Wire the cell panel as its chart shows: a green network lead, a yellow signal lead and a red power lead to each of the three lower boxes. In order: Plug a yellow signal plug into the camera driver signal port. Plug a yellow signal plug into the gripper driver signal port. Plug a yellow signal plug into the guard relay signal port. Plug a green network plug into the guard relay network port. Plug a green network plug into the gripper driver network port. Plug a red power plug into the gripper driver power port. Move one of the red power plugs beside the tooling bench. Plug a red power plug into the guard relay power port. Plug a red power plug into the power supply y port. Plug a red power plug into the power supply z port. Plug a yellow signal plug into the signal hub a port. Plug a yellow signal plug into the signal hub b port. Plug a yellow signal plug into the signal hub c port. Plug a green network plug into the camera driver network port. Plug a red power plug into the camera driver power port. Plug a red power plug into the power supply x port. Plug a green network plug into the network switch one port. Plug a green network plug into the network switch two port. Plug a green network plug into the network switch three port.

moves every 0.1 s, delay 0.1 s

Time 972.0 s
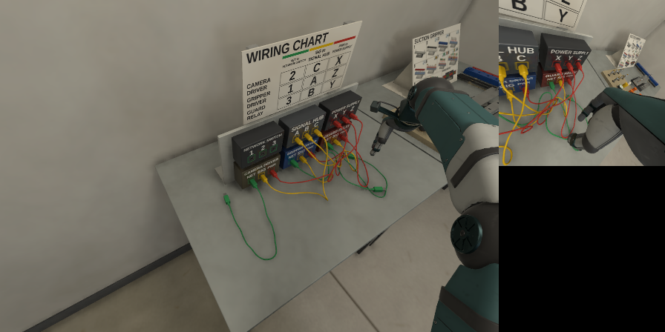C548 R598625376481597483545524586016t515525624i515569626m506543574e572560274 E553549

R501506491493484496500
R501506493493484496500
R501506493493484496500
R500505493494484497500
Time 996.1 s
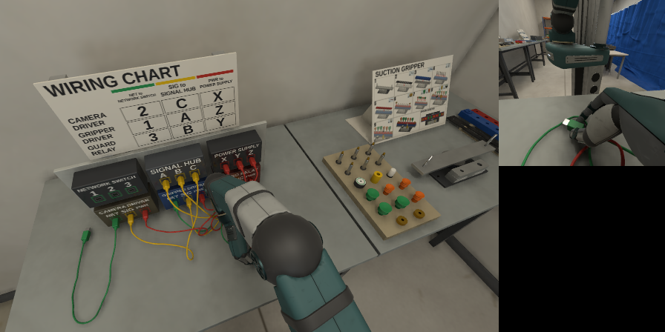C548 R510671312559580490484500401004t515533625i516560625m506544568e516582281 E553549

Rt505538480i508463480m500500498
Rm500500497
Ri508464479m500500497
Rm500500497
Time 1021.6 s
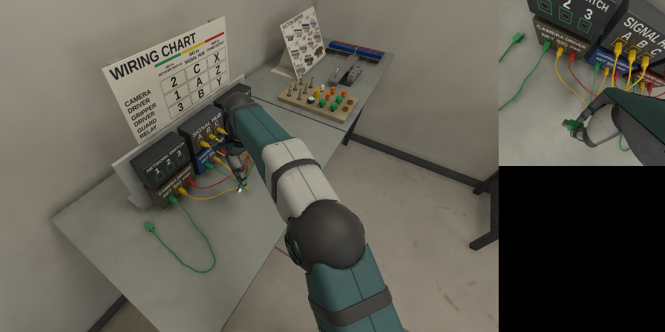C548 R498641357530580448460560570002t515536624i516559625m507545563e528575283 E553549

hold
hold
R499499500
hold
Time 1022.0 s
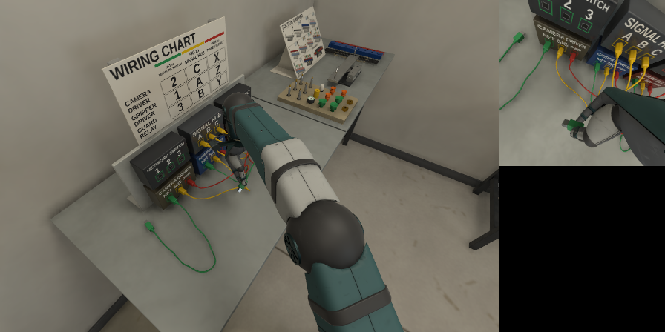C548 R498641357530580448460560569002t515536624i516559625m507545563e528575283 E553549

hold
hold
hold
B495500496
B486500489
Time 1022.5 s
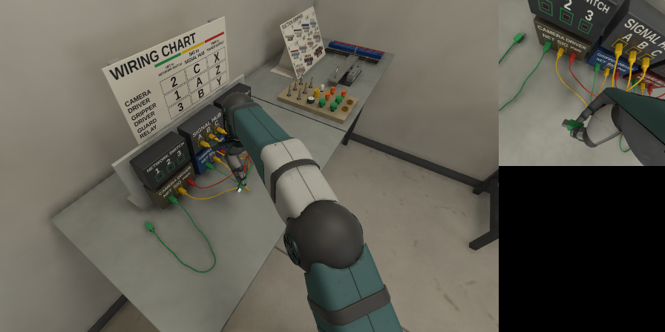C548 R497641357530580448460560569002t515536624i516559625m507545563e528575283 E553549

B476500480
B466501471
B457502463
R501500500 B449502457
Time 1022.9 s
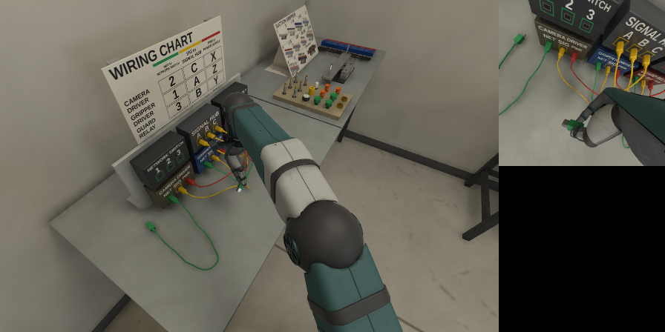C548 R497641357530580448460560569002t515536624i516559625m507545563e528575283 E553549

B442502454
B436503449
R500499500 B432504445
R501499500 B430504444
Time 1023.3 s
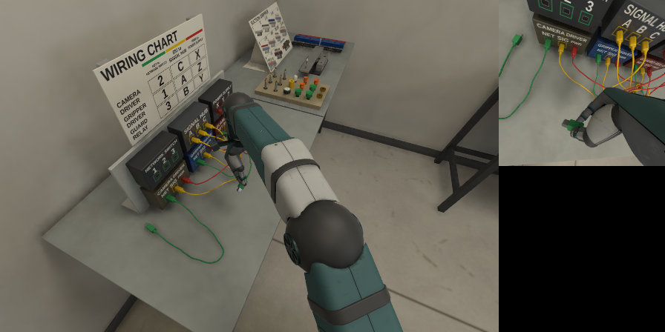C548 R497641357530580448460560569002t515536624i516559625m507545563e528575283 E553549

B429504444
B429504444
B430504445
B434503448
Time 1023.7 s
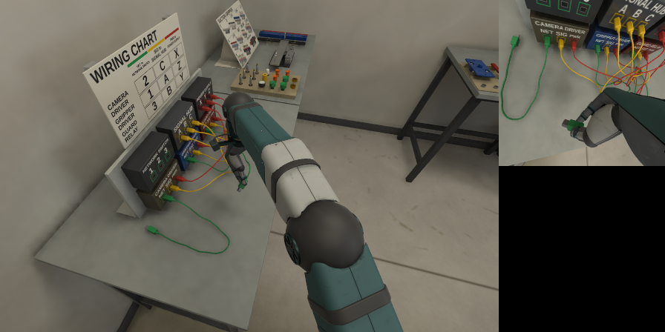C548 R498641357530580448460560569002t515536624i516559625m507545563e528575283 E553549

B438503451
B445503456
B452502462
R500500500 B461501470
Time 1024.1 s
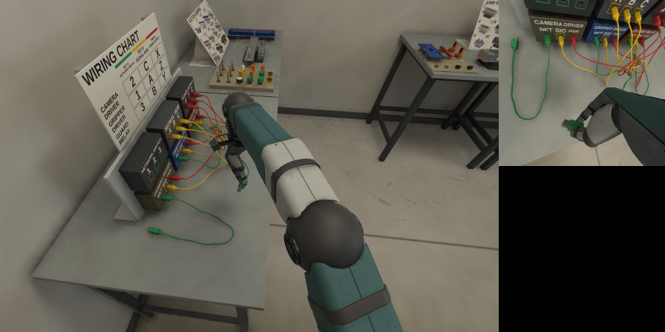C548 R498641357530580448460560569002t515536624i516559625m507545563e528575283 E553549

B470501477
B479501483
R500500500 B490501492
hold
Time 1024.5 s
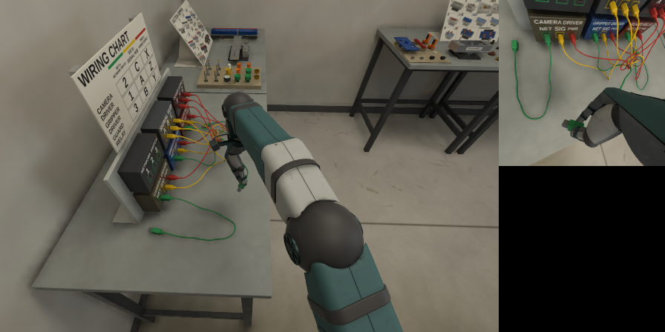C548 R498641357530580448460560569002t515536624i516559625m507545563e528575283 E553549

hold
hold
hold
hold
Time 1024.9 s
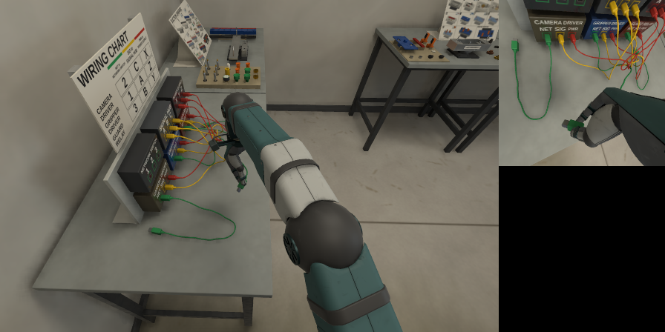C548 R497641357530580448460560569002t515536624i516559625m507545563e528575283 E553549

B500500500
hold
hold
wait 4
R498499501501503500500
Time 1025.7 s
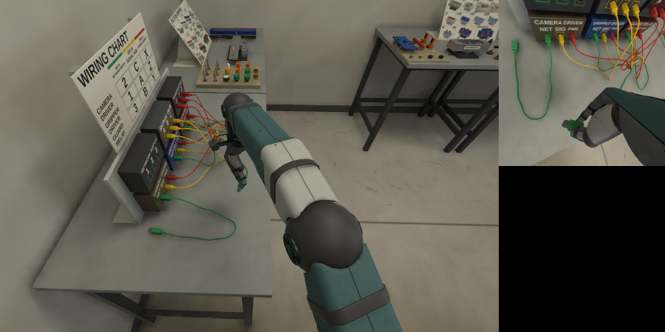C548 R497641357530580448460560569002t515536624i516559625m507545563e528575283 E553549

R495498502501506501500
R492497504503509501500
R489496506504511502500
R486494506505514503500
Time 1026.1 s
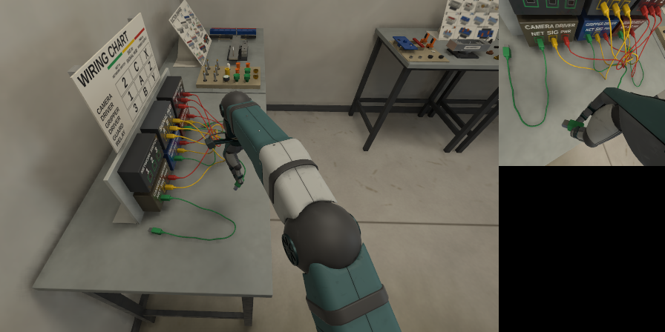C548 R494640358524582448466557574002t515536624i516559625m507545563e527576283 E553549

R483493505507516504500
R480493504508516505500
R479494503509515506500
R478495502509514507500
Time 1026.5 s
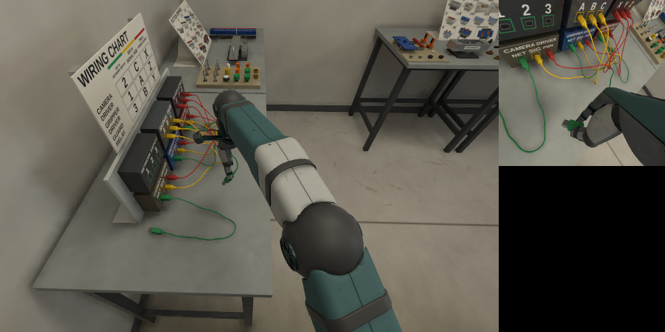C548 R486638361508588453480548585002t515536624i516559625m507545563e526573280 E553549

R478495501510514508500
R477495499511513509500
R477494497511511510500
R477494495512509511500
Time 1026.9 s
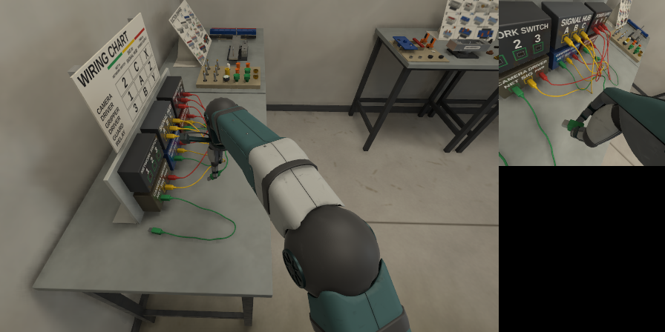C548 R476636361489593465492534594002t515536624i516559625m507545563e525565274 E553549

R479495494513507512500
R480496493513506512500
R481497494513506513500
R480498494512505513500
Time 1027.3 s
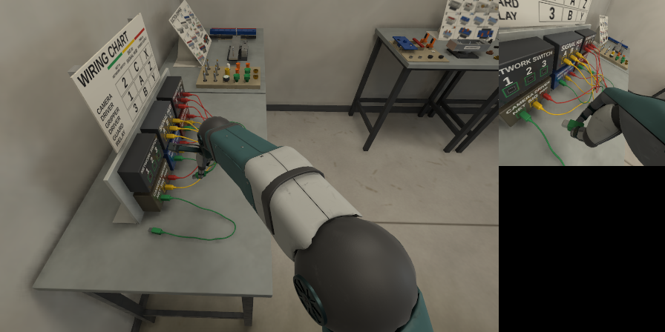C548 R466634360470594484498516599002t515536624i516559625m507545563e526556266 E553549

R479499494512504513500
R477500493512504514500
R476500493511503515500
R473500493507502513500
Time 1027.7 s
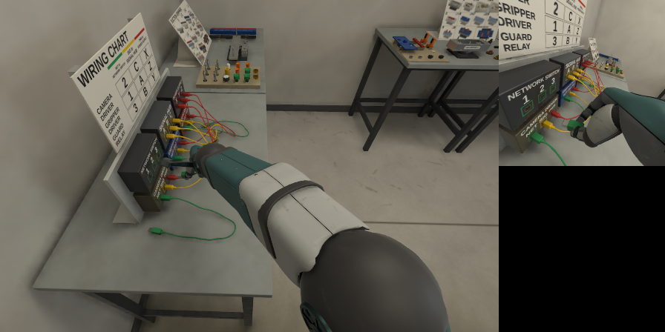C548 R456634358451587502503499600002t515536624i516559625m507545563e526552260 E553549

R471499494504502511500
R473500495500501507500
R477501497497501503500
R481502499495500501500t506535482i508463478
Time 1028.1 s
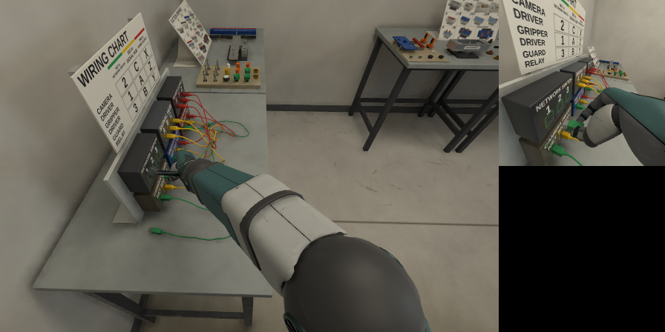C548 R445633356440580506505496600002t515536624i516559625m507545563e523553259 E553549

R486502501496500500500
R492501501497500499500
hold
R500500499500500500500
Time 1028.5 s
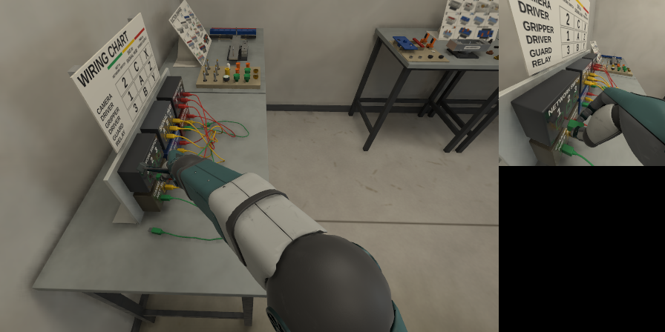C548 R440634356441581502505501600002t515536624i516559625m507545563e519556261 E553549

hold
hold
B499500499
B491500492
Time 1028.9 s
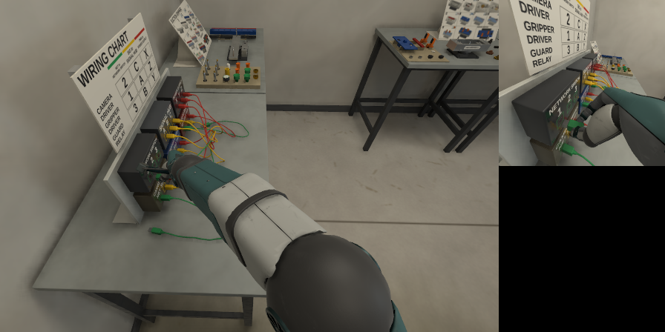C548 R440634356441580502505501600002t515536624i516559625m507545563e519556261 E553549

B477500481
B467501473
R499499499 B468501475
R502500501 B481500486
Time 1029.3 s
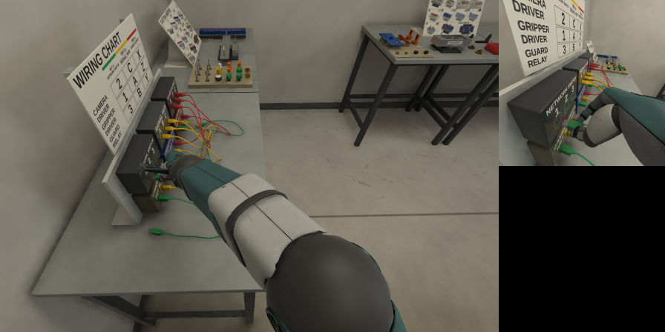C548 R440634356441581502505501600002t515536624i516559625m507545563e521556262 E553549

R502500501
hold
hold
hold
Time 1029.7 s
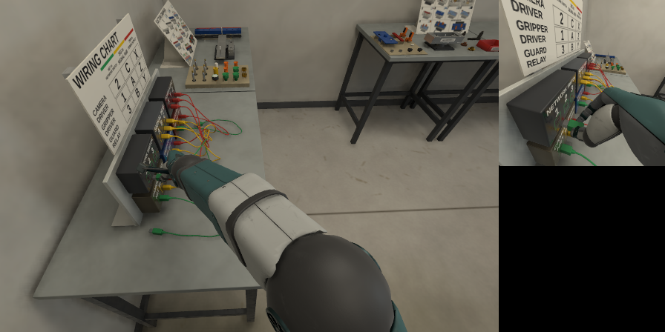C548 R440634356441580502505501600002t515536624i516559625m507545563e519556261 E553549

R499500501 B500500500
R499500502
R497500502500499499500
R496500501
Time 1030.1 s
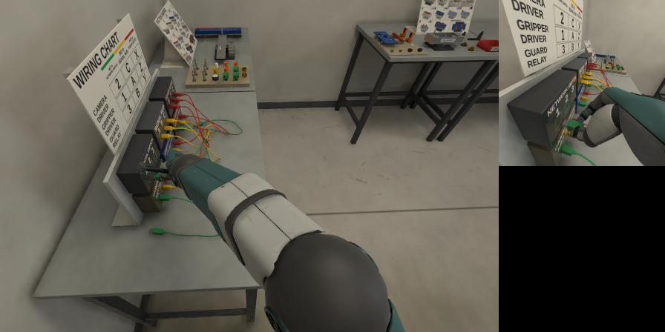C548 R439634356441581502505501600002t515536624i516559625m507545563e519556261 E553549

R497500501501499500500
R497500500
R498500500
R498500500
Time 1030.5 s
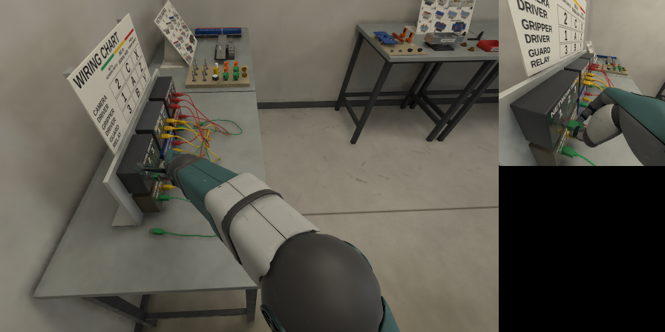C548 R438634357441581502503500600002t515536624i516559625m507545563e518557262 E553549

R499500500501500500500
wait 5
R500499500
hold
R499499500500500500500
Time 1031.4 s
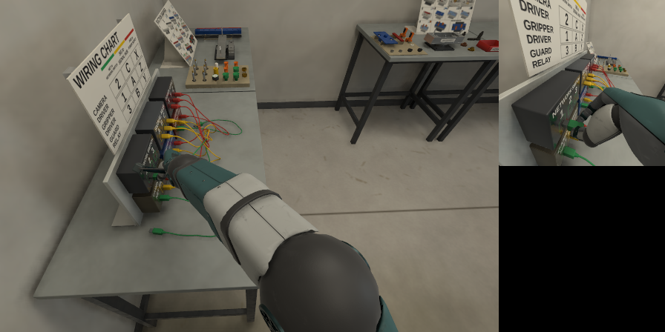C548 R437634357441581502503500600002t515536624i516559625m507545563e518558262 E553549

R499499499
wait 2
R500500500
R499500500
hold
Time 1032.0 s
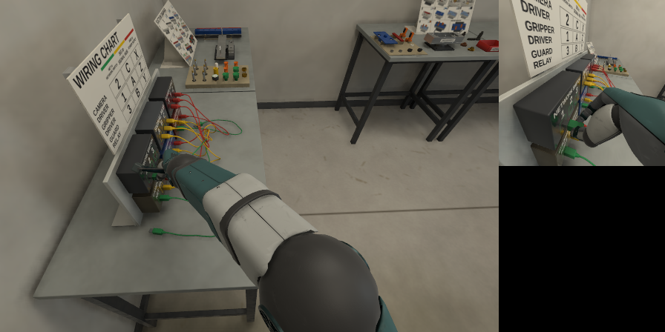C548 R437634357441581502503500600002t515536624i516559625m507545563e518558262 E553549

R499499500
hold
R499500501
R498500501
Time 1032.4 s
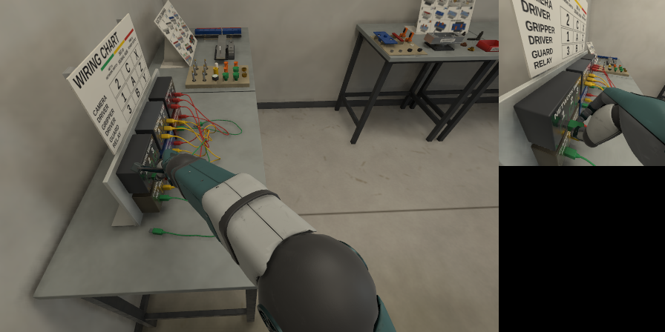C548 R436634357441581502503500600002t515536624i516559625m507545563e518558262 E553549

hold
hold
hold
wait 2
R499500499500500500500
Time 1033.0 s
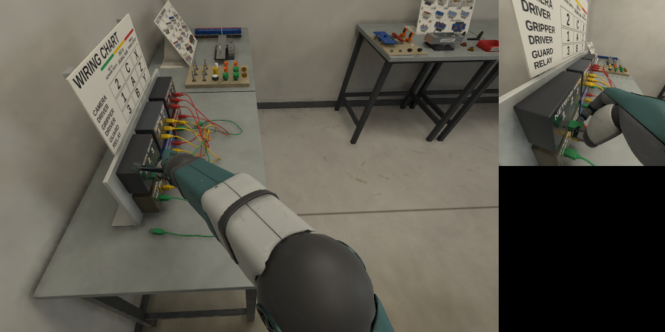C548 R436634357441581502503500600001t514536624i516559625m507545563e517558262 E553549

hold
hold
R499499498t508535482
hold
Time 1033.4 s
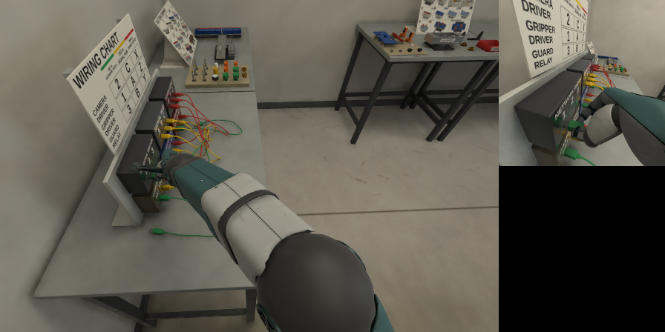C548 R436634357441581502503500600001t514536624i516559625m507545563e517558262 E553549

hold
R498500498
hold
R497499498
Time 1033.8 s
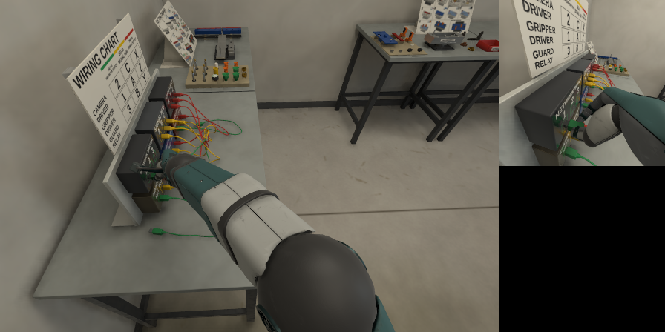C548 R436634357441581502502500600001t515536624i516559625m507545563e517558262 E553549

hold
R496500499500500500500
hold
hold
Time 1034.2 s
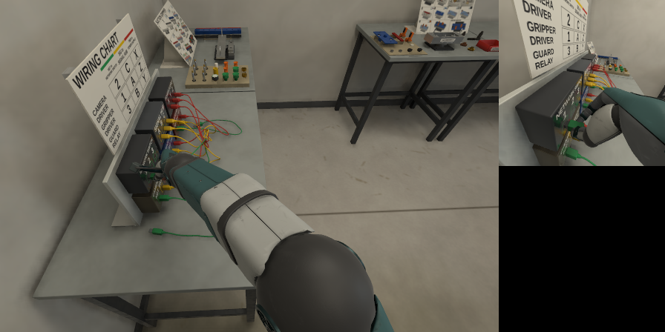C548 R435634357441580501502500600001t515536624i516559625m507545563e517558262 E553549

R497500498
R496500498
hold
R496500498500500500500
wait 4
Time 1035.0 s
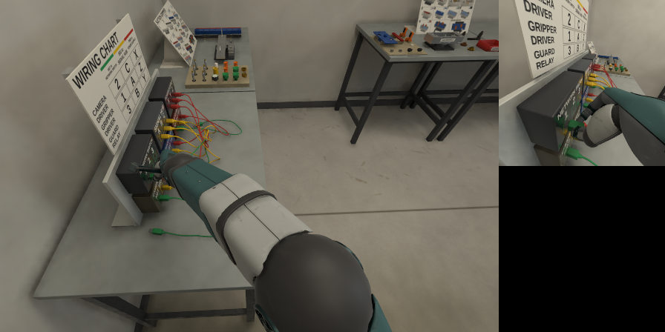C548 R435634357441580501502500600001t515536624i516559625m507545563e517558262 E553549

R496500498500500501500
R496500498499501501500
R495499498499501501500
R495499498499501501500
R495500498
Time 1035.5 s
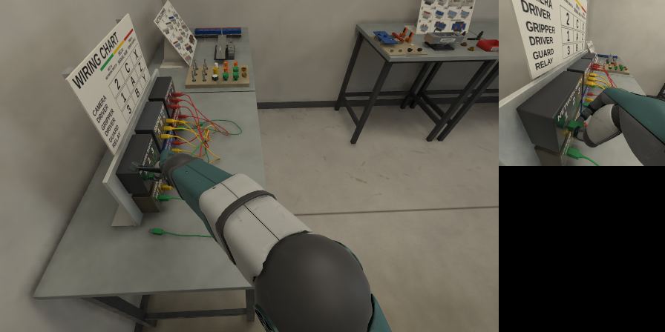C548 R434634357440580501504501600001t514536624i516559625m507545563e516559262 E553549

R494500498500501501500
R493500497
R493500497499500501500
R492501498
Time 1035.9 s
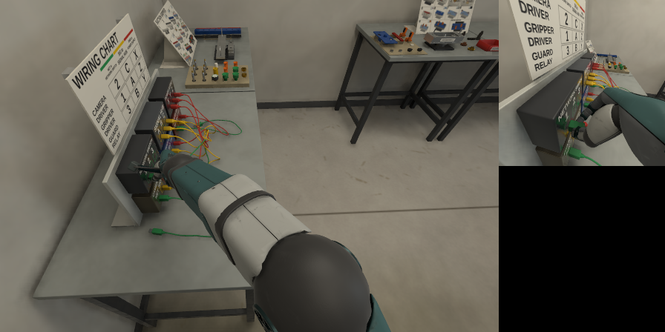C548 R434634356439579501505502600001t514536624i516560625m507545563e516559262 E553549

R492501498
R492501497
hold
R494500497
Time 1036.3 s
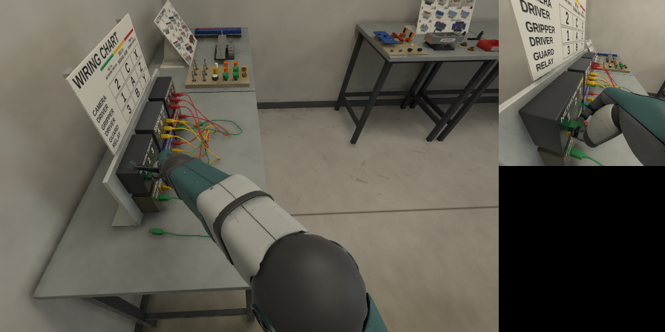C548 R433634356438579501505503600001t514536624i516560625m507545563e516559263 E553549

R493500497t510535482
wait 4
R494500497
R495500497501499500500
R496500497
R497500497501499499500
